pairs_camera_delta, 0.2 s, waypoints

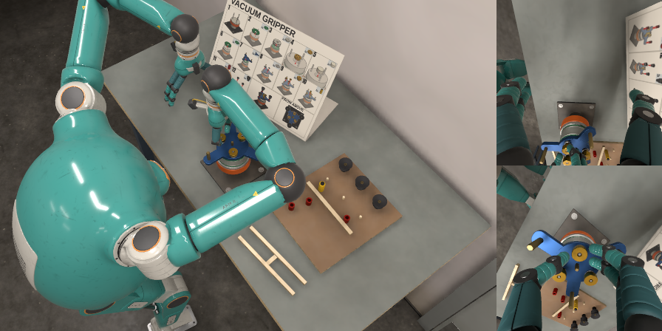R -76 -86 1362, 0 51 86, 22 -84 50, 29, tips 0 -23 145, 12 22 147, -12 22 147. L -163 -230 1439, 0 51 86, 82 -49 30, 126, tips 0 84 140, 12 -83 141, -12 -83 141. Base. Camera 1284, 0 -51 -86

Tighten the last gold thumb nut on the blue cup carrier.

R: rotation rx=-0.1 ry=-10.2 rz=-17.2 grip=-1 thumb thumb_x=+0 thumb_y=+0 thumb_z=+0 index index_x=+0 index_y=+0 index_z=+0 middle middle_x=+0 middle_y=+0 middle_z=+0 | L: position x=+0 y=+0 z=+0 thumb thumb_x=+0 thumb_y=+1 thumb_z=+0 index index_x=+0 index_y=+1 index_z=+0 middle middle_x=+0 middle_y=+0 middle_z=+0 | base forward=+0 left=+0 turn_left=+0.0
